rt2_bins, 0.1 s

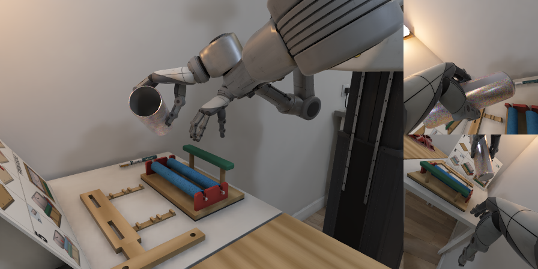R 369 -240 81, 9 3 -100, 94 34 10, 104, tips 9 -10 133, 25 112 135, 7 113 135, -11 113 131. L 577 -55 211, 38 -11 -92, -80 45 -38, 68, tips 12 -10 134, 25 -94 135, 7 -94 135, -11 -93 131. Base. Camera 635 615 351, -25 -93 -28, -97 26 1

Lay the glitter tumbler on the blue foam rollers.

0 128 128 128 128 128 128 0 128 128 128 128 128 128 128 128 128 128 128 128 126 129 127 125 134 133 124 128 128 128 128 128 128 128 128 128 128 128 128 128 128 128
